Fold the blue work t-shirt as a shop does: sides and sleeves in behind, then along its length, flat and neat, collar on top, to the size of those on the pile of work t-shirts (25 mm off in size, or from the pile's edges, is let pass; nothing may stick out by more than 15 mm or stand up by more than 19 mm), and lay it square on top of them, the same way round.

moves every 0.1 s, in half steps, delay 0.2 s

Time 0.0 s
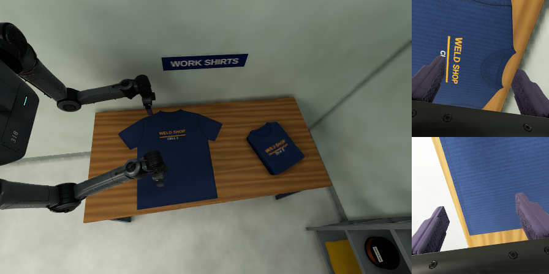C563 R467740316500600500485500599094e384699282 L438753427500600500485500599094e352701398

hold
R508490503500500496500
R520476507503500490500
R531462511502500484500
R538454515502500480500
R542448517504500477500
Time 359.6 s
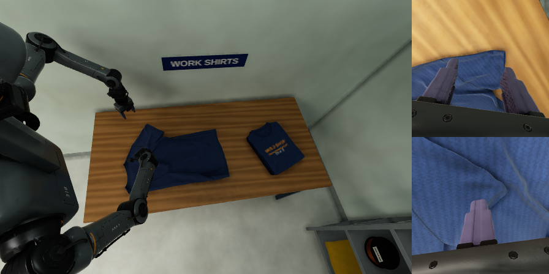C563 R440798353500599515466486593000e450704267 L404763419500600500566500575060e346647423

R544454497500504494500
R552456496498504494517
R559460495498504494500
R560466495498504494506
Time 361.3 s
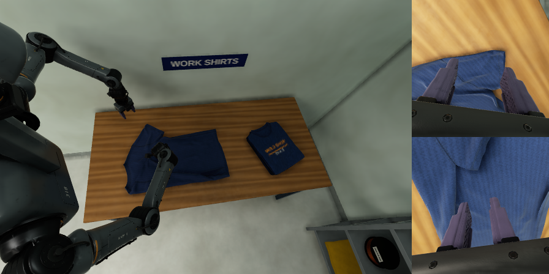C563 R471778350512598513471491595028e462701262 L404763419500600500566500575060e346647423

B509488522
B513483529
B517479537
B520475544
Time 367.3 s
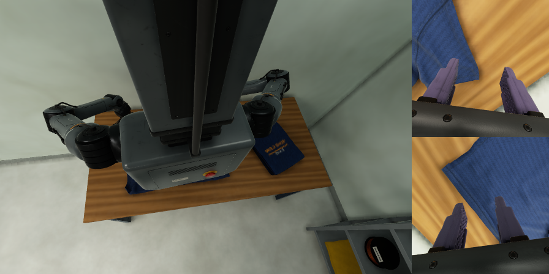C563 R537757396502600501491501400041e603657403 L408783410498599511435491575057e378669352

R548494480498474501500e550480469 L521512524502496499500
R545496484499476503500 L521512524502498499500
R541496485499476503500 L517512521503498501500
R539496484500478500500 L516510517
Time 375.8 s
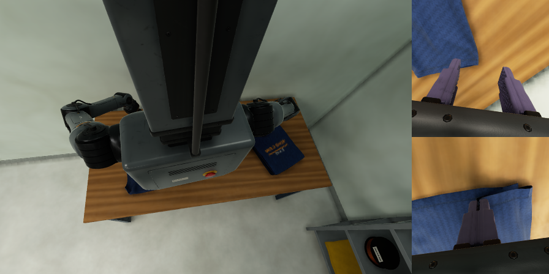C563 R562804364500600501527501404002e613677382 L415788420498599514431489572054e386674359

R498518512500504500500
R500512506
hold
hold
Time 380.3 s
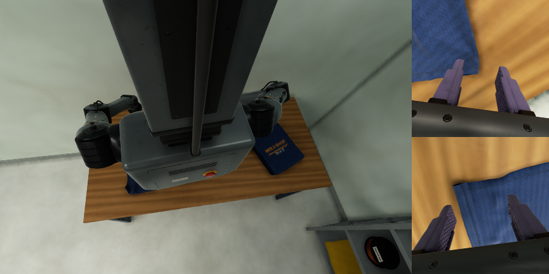C563 R547789413500600499525499403077e600670399 L417801424498600508426493567045e405682365

R490522532 L501508502498498501500
R493518531 L502508504498498501503
R496510517
R497502503500500500505 L499502498500500500495
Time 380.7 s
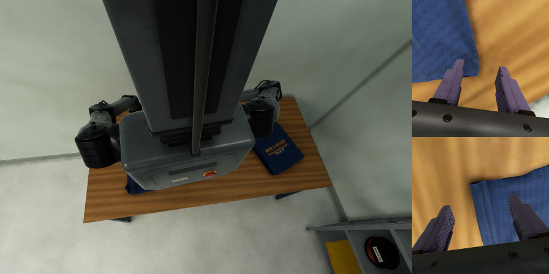C563 R545794421500600500525500403077e593672401 L417803425499600507425494566048e409683367

R500500500
hold
L500500500500500500505
R500500500500498500497
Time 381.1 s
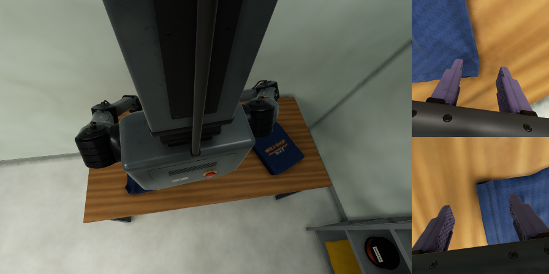C563 R544795423500600500525500403081e592672401 L417804425499600507425495566048e409683366

hold
R500500500500500500500
R500500500500502500507
hold
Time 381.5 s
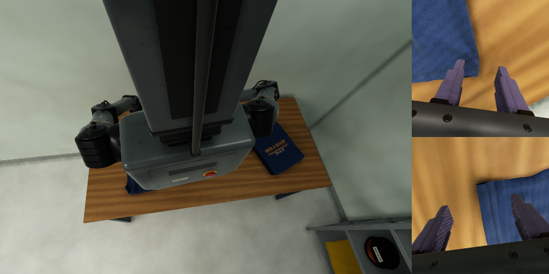C563 R544795423500600500526500403082e592672401 L417804425499600507425495566043e409683366

hold
hold
Le497510493
Le498518484
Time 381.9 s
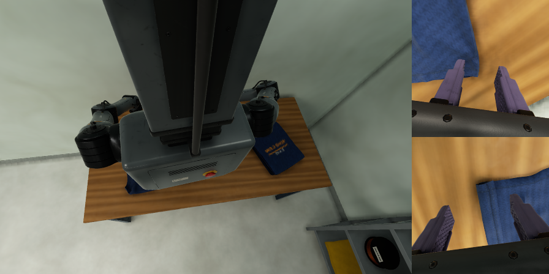C563 R544795423500600500525500403079e592672401 L417804425499600507425495566043e409683366

Le499520481
Le501518482
Le501518482
Le501520480
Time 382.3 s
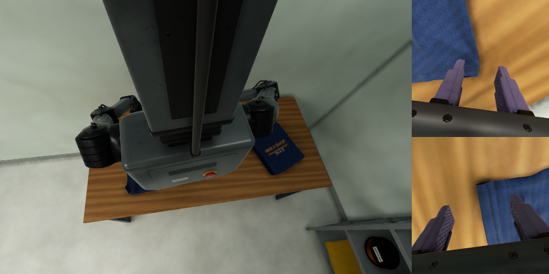C563 R544795423500600500525500403079e593672401 L417804425499600507425495566043e409687363

Le502520478
Le504520477
Le504520479
Le506520478
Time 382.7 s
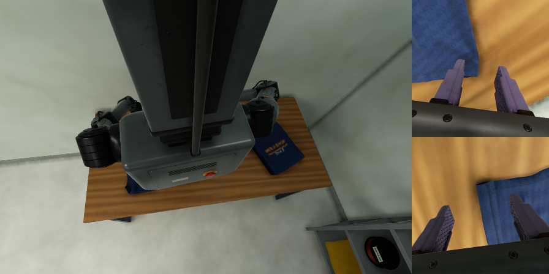C563 R544795423500600500525500403079e593672401 L417804424499600507425495566043e409691358

L501500502e507522475
Le509522475
Le512522476
Le514520475
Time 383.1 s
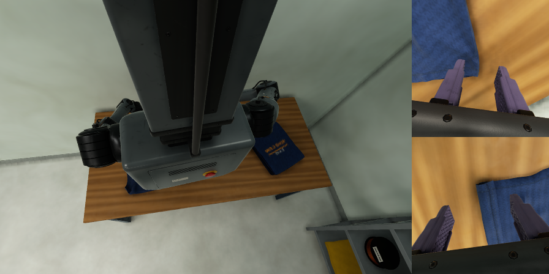C563 R544795423500600500525500403079e593673401 L417804425499600507425495566043e411696353

Le516522476
Le518522475
Le521520476
Le523518478
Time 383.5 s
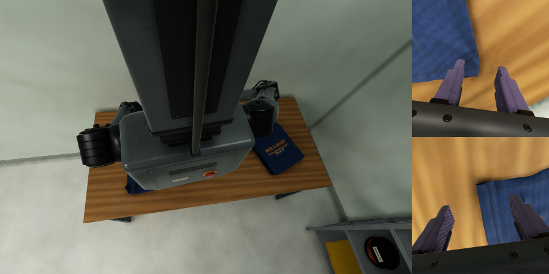C563 R544795423500600500525500403079e593673401 L418804425499600507425495566043e415701348

Le526518479
Le527516480
L500500500e528514484
Le527512487
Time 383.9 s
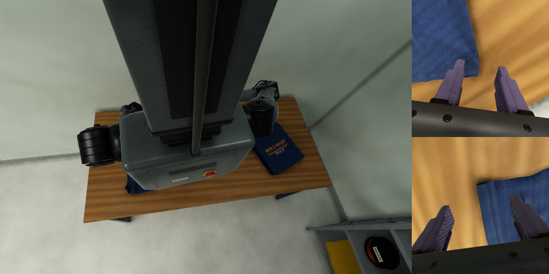C563 R544795423500600500525500403079e593673401 L418804425499600507425495566043e420704344

R500508500 L500504500
R500516500 L499508498498498501500
R497522499 L498510501498496501500
R498524501 L501512502497496499500
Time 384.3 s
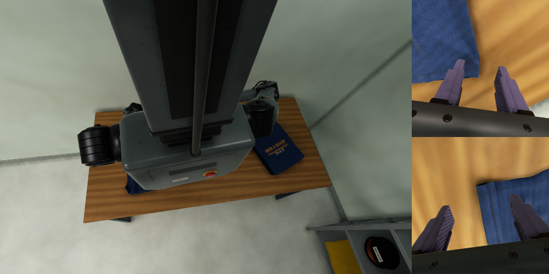C563 R544797423500600500525500403079e592674401 L417805424499600506425495566043e424705343

R500526500 L500514500496496500500
R500528500 L498514501
R499530503 L498516501497496499500
R500530500 L499516498496496500500
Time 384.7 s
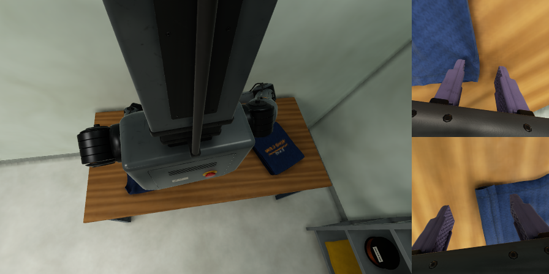C563 R544803423500600500525500403079e588677400 L417808425499600504423497564043e424703348

R500528500 L501514502496496500500
R500524500 L500512500
R500522500 L498510501497498499500
R499518498 L499510498497498499500
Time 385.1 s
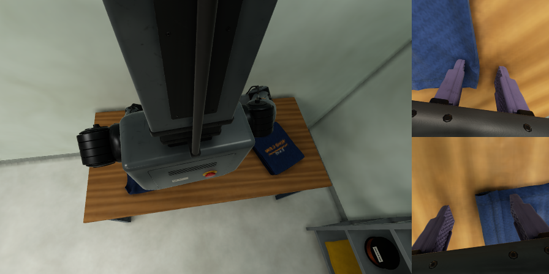C563 R544809423500600500525500403079e585681399 L417811425500600501421499562043e425700354

R501510502 L501504502
hold
hold
R499500498500500500490 L501502497500500500494
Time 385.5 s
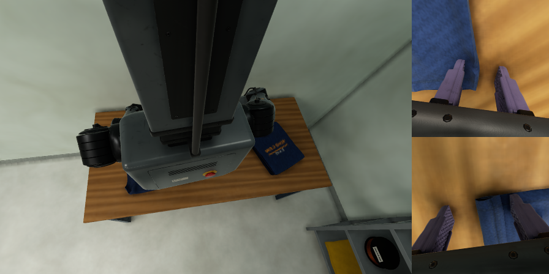C563 R544811423500600500525500403079e583682399 L417812425500600500421500561043e425697358

hold
hold
L502502499500500500504
hold
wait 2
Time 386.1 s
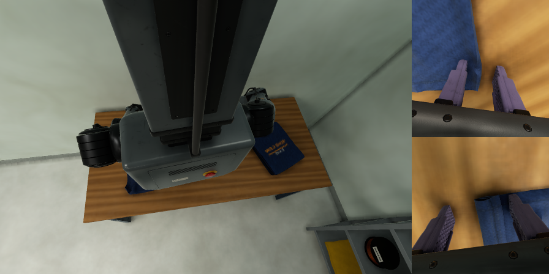C563 R544811423500600500525500403069e583682399 L417812425501600500421501561037e425697358

R500498500500500500490 L500502500501500502495
hold
R501500502
hold
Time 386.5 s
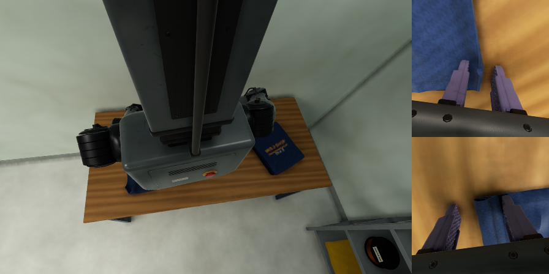C563 R544811423500600500525500403059e583682399 L417812425500600500421500561032e426697358

R500500500500498500490 L501502497500500500494
hold
L499502498
hold
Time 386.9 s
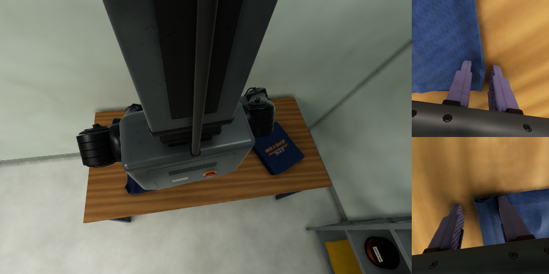C563 R544811423500600500526500403049e583682399 L417812425500600500421500561026e426697358

R500500500500502500490 L499502498500500500495
hold
hold
hold
R500500500500500500491 L499502498500500500494
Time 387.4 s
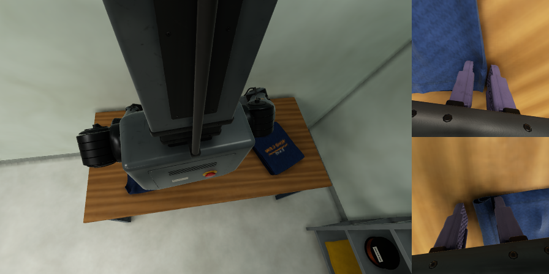C563 R544811423500600500525500403039e583682399 L417812425500600500421500561022e425697358

hold
hold
hold
R499500498500498500490 L500502500501500502494
hold
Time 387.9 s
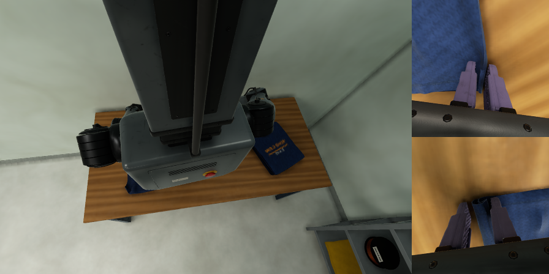C563 R544811423500600500525500403030e583682399 L417812425501600500421501561016e425697358

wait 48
R500500500500500500490 L499502498500500500497
hold
hold
hold
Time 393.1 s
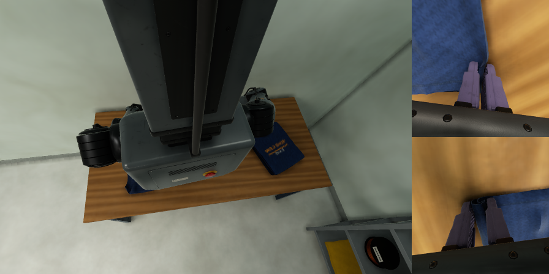C563 R544811423500600500526500403020e583682399 L417812425500600500421500561006e426697358

hold
R500500500500500500497
hold
R500500500500500500504
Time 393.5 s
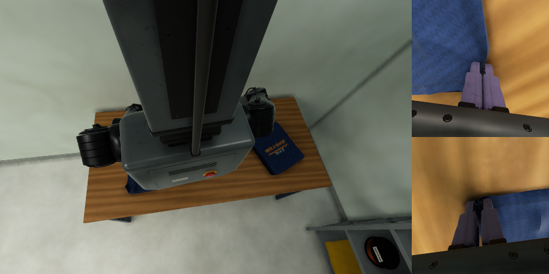C563 R544811423500600500526500403006e583682399 L417812425500600500421500561005e426697358

hold
hold
hold
hold
R500500500500500500495 L500502500500500500495
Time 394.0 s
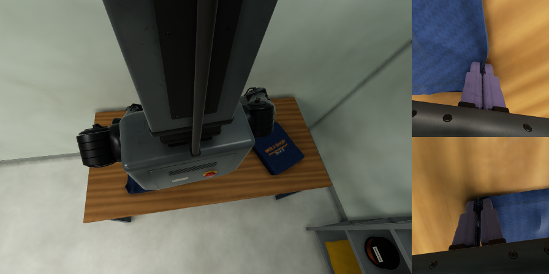C563 R544811423500600500526500403010e583682399 L417812425500600500421500561005e426697358

R500500500500500500495
R500500500500500500495
hold
hold
hold
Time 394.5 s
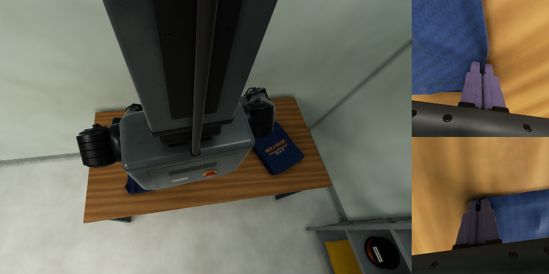C563 R544811423500600500526500403004e583682399 L417812425500600500421500561002e426697358

R502500499500502500490 L501502497
hold
hold
hold
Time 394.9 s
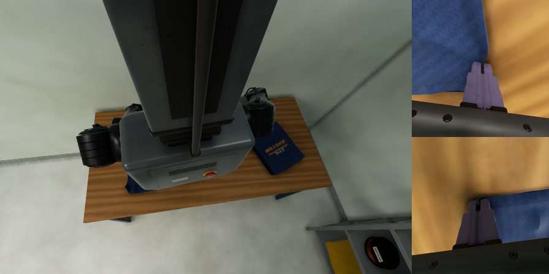C563 R544811423500600500525500403004e583682399 L417812425500600500421500561002e426697358

hold
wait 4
Le495492509
Le492484518
Le493478525
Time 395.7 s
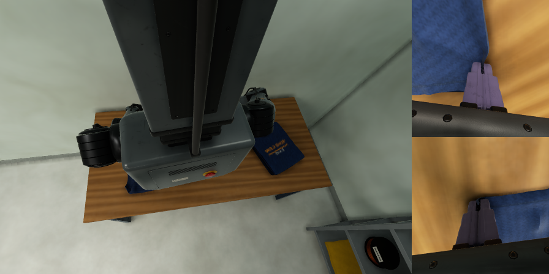C563 R544811423500600500525500403004e583682399 L417812425500600500421500561002e425696359

Le499474529
Le505472533
R501498502 L499494509504500500500e501476528
R503494501 L500482511506502500500e490486513
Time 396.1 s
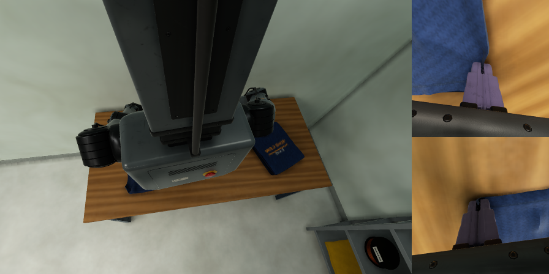C563 R544811423500600500525500403004e583682399 L417812425500600500421500561002e425691365

R503490501 L501474497501502497500e468500491
R503490501 L503472486
R502490499 L504470483499502498500
R502488499 L504466490501504497500
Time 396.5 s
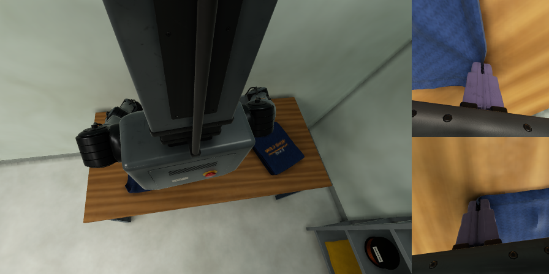C563 R544810423500600500525500403004e584681399 L417807425500600502421499561002e418691363

R502486499 L504464494501504497500
R502486499 L504462494503504497500
R503488497500498500500 L503462490503506497500
R502486495 L502462484503508497500
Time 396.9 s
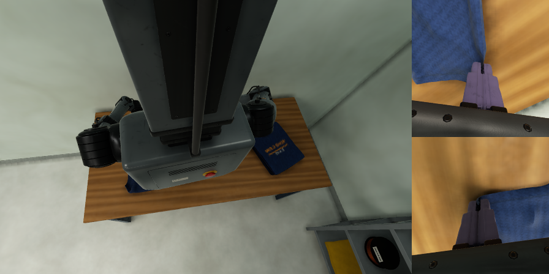C563 R545807423500600500525500403004e587679399 L418799423502600504423499564002e407694354

R502486495 L504460483505510496500
R501486493 L505462481504510494500
R501486491 L505462476502512495500
R503484492503500501500e516486502 L507460475504514494500
